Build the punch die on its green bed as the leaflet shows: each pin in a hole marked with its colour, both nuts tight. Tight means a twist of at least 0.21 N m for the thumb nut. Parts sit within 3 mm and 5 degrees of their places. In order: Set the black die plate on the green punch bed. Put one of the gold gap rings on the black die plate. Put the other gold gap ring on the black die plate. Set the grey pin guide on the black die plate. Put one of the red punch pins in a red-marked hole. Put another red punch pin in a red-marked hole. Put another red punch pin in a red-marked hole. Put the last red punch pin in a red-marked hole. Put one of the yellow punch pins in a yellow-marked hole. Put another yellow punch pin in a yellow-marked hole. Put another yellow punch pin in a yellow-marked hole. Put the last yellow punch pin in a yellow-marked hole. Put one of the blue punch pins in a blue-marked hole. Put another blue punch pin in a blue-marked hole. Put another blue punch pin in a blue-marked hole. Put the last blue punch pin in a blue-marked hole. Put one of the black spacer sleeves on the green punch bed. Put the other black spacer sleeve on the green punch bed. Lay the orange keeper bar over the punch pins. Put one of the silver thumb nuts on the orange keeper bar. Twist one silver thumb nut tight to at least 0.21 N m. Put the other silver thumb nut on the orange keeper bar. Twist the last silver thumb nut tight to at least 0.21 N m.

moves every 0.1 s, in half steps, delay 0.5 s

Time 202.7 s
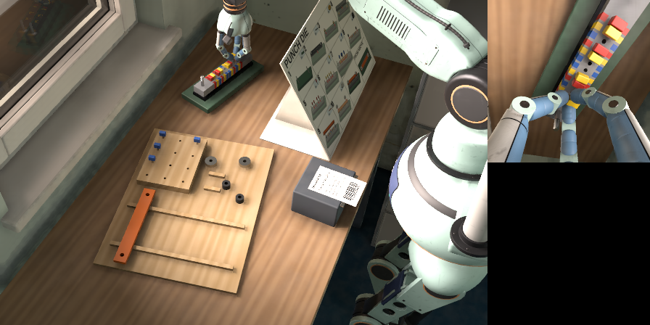C548 R497761588500600500424500565005t500491646i510505646m490506646e552661534

Rt500495500i504502500m497502500
Rt500488500i509506499m491506499
Rt500485500i512508500m487508500
Ri509506500m491505500
Rm496502501
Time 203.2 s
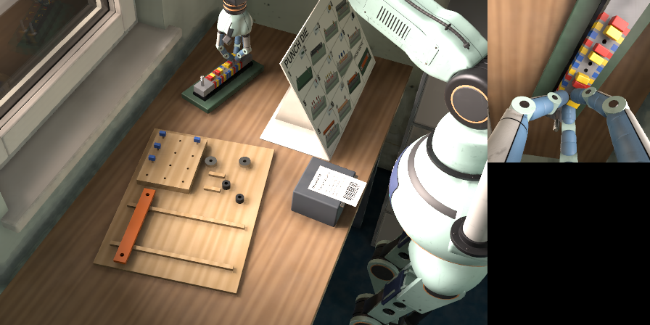C548 R497762588500600500424500565007t500491646i511506647m489506647e552661534

hold
hold
R498486501
R497462499
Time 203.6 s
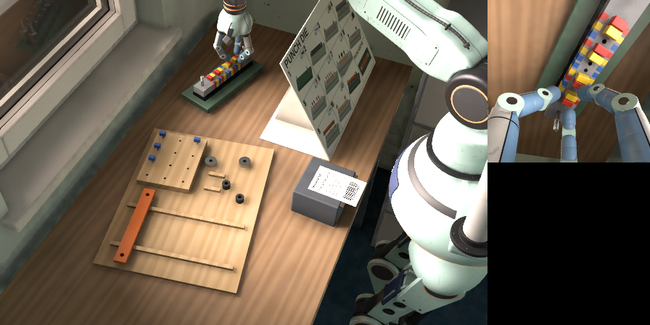C548 R497762588500600500424500565030t500478646i520511646m479512646e552661534

R489462497
R479488495500496500500
R479510495
hold
hold
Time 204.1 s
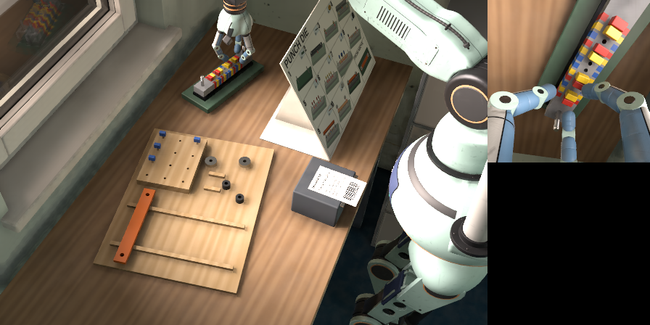C548 R497761588500600500424500565036t500474646i523513646m478513647e552660533

hold
hold
R495494496
R493488490
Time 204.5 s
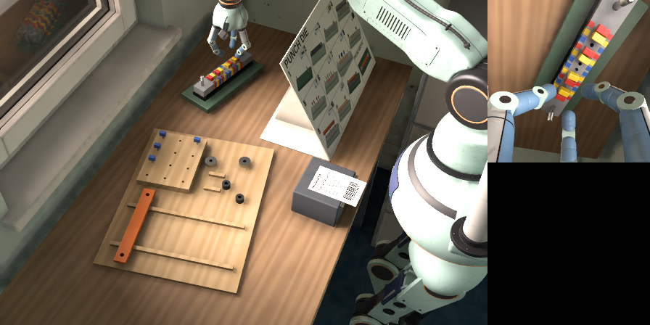C548 R493757587500600500423500564036t500474646i523513646m478513647e551660532

R492496489500498500500
R493508492
R496510497
hold
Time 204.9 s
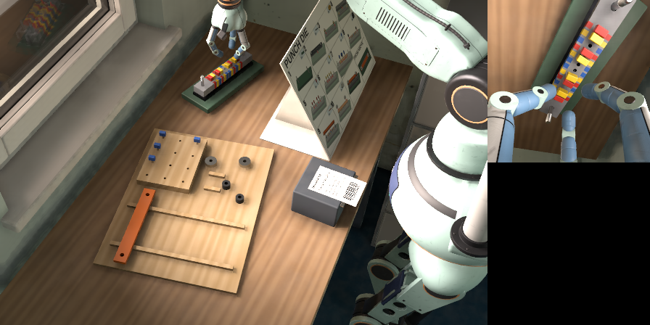C548 R493757587500600500423500564036t500474646i523513646m478513647e551661532

hold
hold
R494514497
R488526495
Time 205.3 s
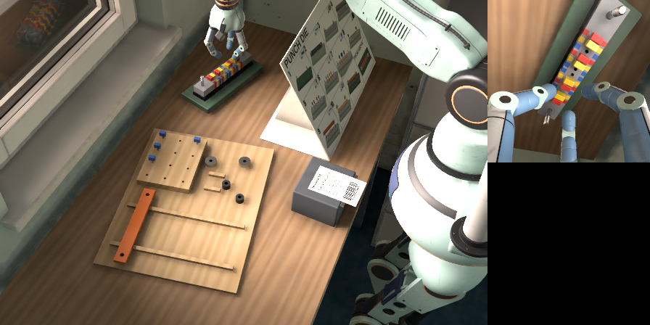C548 R492757585500600500423500563036t500474646i523513646m478513647e550660531

R491530496
R496524500
R500520500
R500512500
R498506501
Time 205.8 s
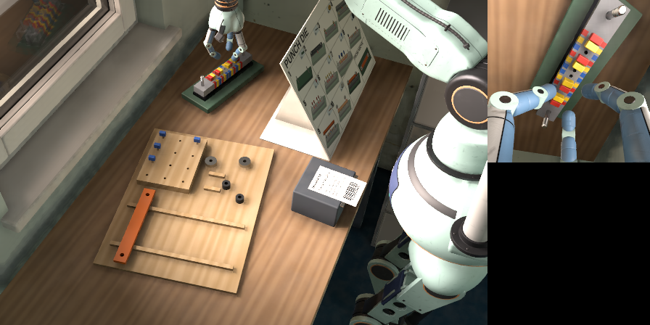C548 R491757585500600500423500564036t500474646i523513646m478513647e550661531

R497502504
hold
hold
hold
